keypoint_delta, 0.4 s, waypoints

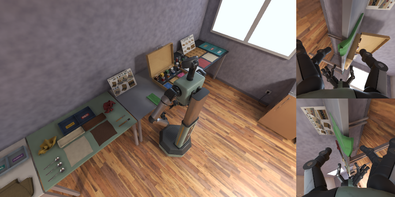R 285 1599 1282, -90 31 32, 23 94 -26, 75, tips 0 -47 145, 23 102 129, 0 46 147, -23 102 129. L 147 1599 1160, -22 31 93, -24 -94 25, 75, tips 0 47 145, 23 -103 129, 0 -46 147, -23 -103 129. Base. Camera 1618, -1 76 65, 100 1 0

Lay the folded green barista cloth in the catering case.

R491543489502462496486479514t500498500i500500500m500501500r500500500 L509544503502465498485481514t500503500i500501501m500498500r500500500 B500500500
